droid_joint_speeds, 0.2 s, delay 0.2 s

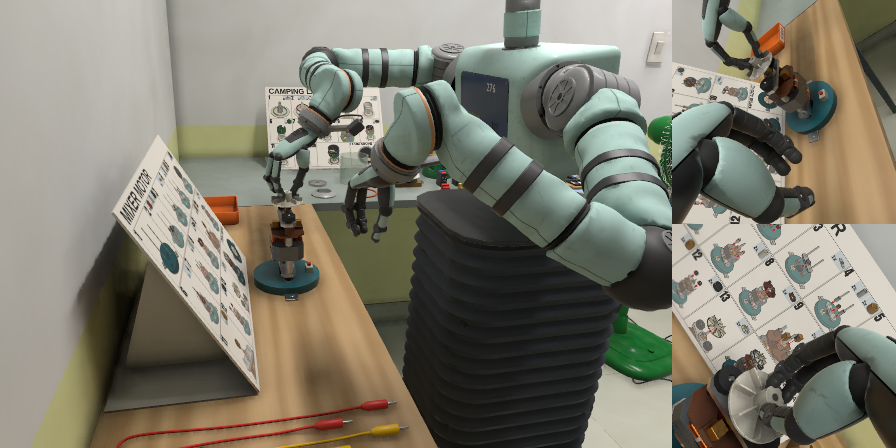R joints 92 35 -76 108 79 -95 110, 489 34 181, 2 0 -100, 96 27 2, 10, tips 13 30 103, 20 53 104, 5 52 104. L joints 24 60 2 125 119 -102 14, 401 257 187, 0 -1 -100, -47 88 0, 20, tips 13 -23 104, 21 -56 106, 6 -56 106. Torso joints 230. Base. Camera 594 889 452, -21 -91 -36, -98 21 4

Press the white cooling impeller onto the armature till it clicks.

[-0.05, -0.02, -0.02, -0.01, -0.07, 0.03, 0.00, 1.00, 0.000, 0.000, 0.000, 0.000, 0.000, 0.000, 0.000, 0.000, 0.000, 0.00, 0.00, 0.00, 0.00, 0.00, 0.00, 0.00, 0.75, 0.000, 0.000, 0.000, 0.000, 0.000, 0.000, 0.000, 0.000, 0.000, 0.000, 0.000, 0.000, 0.00]
